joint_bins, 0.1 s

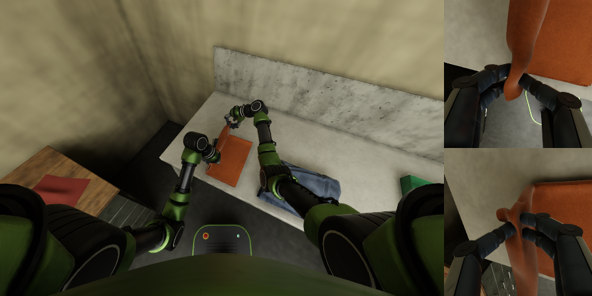R joints -4 32 69 54 -70 114, 723 -50 164, 17 33 -93, -39 -84 -37, 3, tips 0 -10 143, 12 11 145, -12 10 145. L joints -19 3 119 30 -109 96, 472 62 163, 29 12 -95, -34 -91 -22, 4, tips 0 8 142, 12 -13 146, -12 -13 146. Torso joints 690. Base. Head 0 57. Camera 104 0 862, 54 0 -84, 0 -100 0

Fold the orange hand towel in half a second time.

131 125 127 134 128 121 0 128 128 128 128 128 128 128 128 128 122 128 125 124 131 130 0 128 128 128 128 128 128 128 128 128 128 128 128 128 128 128
